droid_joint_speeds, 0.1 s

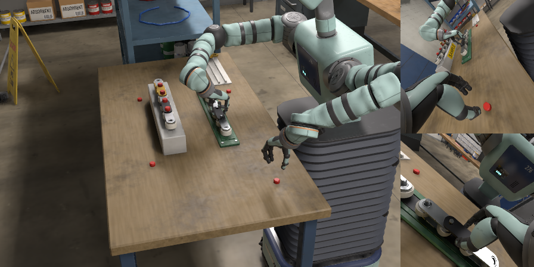R joints 97 29 -78 78 -106 132 24, 431 -40 57, 0 -14 -99, -100 -1 0, 15, tips 13 20 105, 13 57 105, 5 38 54. L joints 49 125 -59 133 152 -37 -54, 344 332 73, 0 0 -100, -51 86 0, 37, tips 13 -15 104, 20 -64 105, 5 -63 105. Torso joints 190. Base. Camera 771 1465 936, -15 -83 -53, -98 20 -4

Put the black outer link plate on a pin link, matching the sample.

[-0.01, 0.00, 0.00, 0.01, 0.00, -0.01, 0.01, 1.00, 0.000, 0.000, 0.000, 0.000, 0.000, 0.000, 0.000, 0.000, 0.000, 0.00, -0.01, 0.00, 0.00, 0.00, 0.00, 0.01, 0.54, 0.000, 0.000, 0.000, 0.000, 0.000, 0.000, 0.000, 0.000, 0.000, 0.000, 0.000, 0.000, 0.00]
